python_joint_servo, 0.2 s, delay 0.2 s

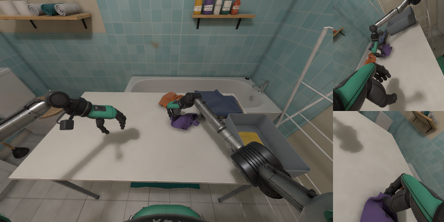R joints 45 9 -34 61 47 -60 -32, 600 -34 38, 2 1 -100, 62 79 2, 0, tips 15 36 124, 21 49 125, 4 51 126, -13 47 121, -28 49 109. L joints 22 66 -23 116 88 -66 -32, 416 229 160, -1 -1 -100, -46 89 0, 47, tips 15 -16 125, 21 -78 125, 4 -78 125, -12 -78 122, -28 -80 109. Torso joints 314. Base. Head 0 41. Camera 109 0 573, 71 0 -70, 0 -100 0
right.servo_j([0.787, 0.157, -0.596, 1.066, 0.821, -1.056, -0.562])
right.gripper.move(0.000)
right.move_thumb(0.015, 0.036, 0.124)
right.move_index(0.021, 0.049, 0.125)
right.move_middle(0.004, 0.051, 0.126)
right.move_ring(-0.013, 0.047, 0.121)
right.move_little(-0.028, 0.049, 0.109)
left.servo_j([0.380, 1.156, -0.393, 2.024, 1.538, -1.147, -0.563])
left.gripper.move(0.047)
left.move_thumb(0.015, -0.016, 0.125)
left.move_index(0.021, -0.078, 0.125)
left.move_middle(0.004, -0.078, 0.125)
left.move_ring(-0.012, -0.078, 0.122)
left.move_little(-0.028, -0.080, 0.109)
torso.move(0.314)
base.move(0.000, 0.000, 0.000)
head.move(-0.001, 0.721)

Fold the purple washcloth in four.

right.servo_j([0.771, 0.186, -0.592, 1.160, 0.814, -1.108, -0.514])
right.move_thumb(0.022, 0.078, 0.100)
right.move_index(0.018, 0.025, 0.112)
right.move_middle(0.005, 0.038, 0.118)
right.move_little(-0.028, 0.050, 0.109)
left.move_thumb(0.015, -0.015, 0.124)
left.move_index(0.021, -0.079, 0.125)
left.move_ring(-0.013, -0.078, 0.122)
